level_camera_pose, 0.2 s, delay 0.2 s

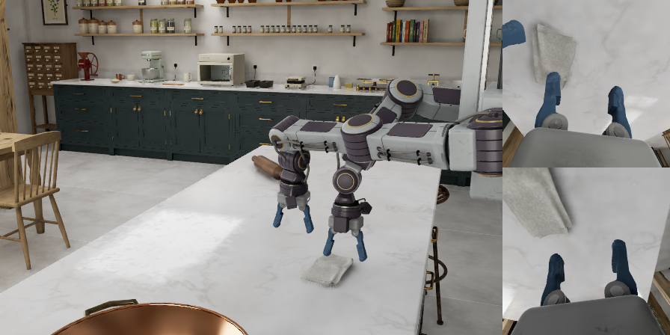R 221 508 1198, -1 100 -10, 89 -4 -46, 72. L 105 471 1290, 1 100 9, -92 -3 40, 72. Base. Camera 1524, 0 24 97, 100 0 0
R555627549499600490589496454072 L526618572501600509408497540072 B500500500

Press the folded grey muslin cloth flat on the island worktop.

R555617549 L526608572501600509408497540072
